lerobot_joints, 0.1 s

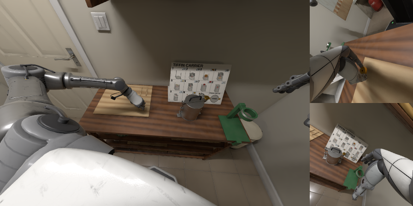R joints 58 82 -20 126 -93 89 -137, 463 -250 423, 0 0 -100, 97 25 0, 104, tips 9 -10 133, 25 112 135, 7 113 135, -11 113 131. L joints 32 81 -57 121 104 -39 -83, 484 315 56, 33 -9 -94, 26 97 0, 12, tips 15 -30 134, 17 -70 135, 7 -48 71, -11 -45 63. Torso joints 726. Base. Head 25 51. Camera 123 33 659, 57 27 -78, 43 -90 0
{"right_j1.pos": 58.4, "right_j2.pos": 81.7, "right_j3.pos": -19.9, "right_j4.pos": 126.1, "right_j5.pos": -92.5, "right_j6.pos": 89.4, "right_j7.pos": -136.7, "right_grip.pos": 100, "right_thumb_x.pos": 8.8, "right_thumb_y.pos": -9.9, "right_thumb_z.pos": 133.1, "right_index_x.pos": 24.9, "right_index_y.pos": 112.3, "right_index_z.pos": 134.9, "right_middle_x.pos": 6.5, "right_middle_y.pos": 112.7, "right_middle_z.pos": 135.3, "right_ring_x.pos": -11.4, "right_ring_y.pos": 113.1, "right_ring_z.pos": 131.3, "left_j1.pos": 31.9, "left_j2.pos": 81.0, "left_j3.pos": -56.8, "left_j4.pos": 120.9, "left_j5.pos": 104.2, "left_j6.pos": -38.6, "left_j7.pos": -83.2, "left_grip.pos": 12, "left_thumb_x.pos": 15.2, "left_thumb_y.pos": -30.5, "left_thumb_z.pos": 134.4, "left_index_x.pos": 16.6, "left_index_y.pos": -70.0, "left_index_z.pos": 135.3, "left_middle_x.pos": 7.4, "left_middle_y.pos": -47.7, "left_middle_z.pos": 71.5, "left_ring_x.pos": -10.7, "left_ring_y.pos": -44.6, "left_ring_z.pos": 63.4, "t1.pos": 726.0, "forward.pos": 0.0, "left.pos": 0.0, "turn_left.pos": 0.0, "pan.pos": 25.2, "tilt.pos": 51.0}

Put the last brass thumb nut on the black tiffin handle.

{"right_j1.pos": 58.4, "right_j2.pos": 81.7, "right_j3.pos": -19.9, "right_j4.pos": 126.0, "right_j5.pos": -92.6, "right_j6.pos": 89.4, "right_j7.pos": -136.7, "right_grip.pos": 100, "right_thumb_x.pos": 8.8, "right_thumb_y.pos": -9.9, "right_thumb_z.pos": 133.1, "right_index_x.pos": 24.9, "right_index_y.pos": 112.2, "right_index_z.pos": 134.9, "right_middle_x.pos": 6.5, "right_middle_y.pos": 112.7, "right_middle_z.pos": 135.4, "right_ring_x.pos": -11.4, "right_ring_y.pos": 113.0, "right_ring_z.pos": 131.4, "left_j1.pos": 36.2, "left_j2.pos": 78.8, "left_j3.pos": -57.3, "left_j4.pos": 124.4, "left_j5.pos": 98.3, "left_j6.pos": -39.8, "left_j7.pos": -72.6, "left_grip.pos": 0, "left_thumb_x.pos": 15.4, "left_thumb_y.pos": -36.6, "left_thumb_z.pos": 132.6, "left_index_x.pos": 17.1, "left_index_y.pos": -64.0, "left_index_z.pos": 133.5, "left_middle_x.pos": 7.4, "left_middle_y.pos": -47.7, "left_middle_z.pos": 71.3, "left_ring_x.pos": -10.7, "left_ring_y.pos": -44.7, "left_ring_z.pos": 63.2, "t1.pos": 726.0, "forward.pos": 0.2, "left.pos": -0.1, "turn_left.pos": 0.0, "pan.pos": 25.2, "tilt.pos": 51.0}
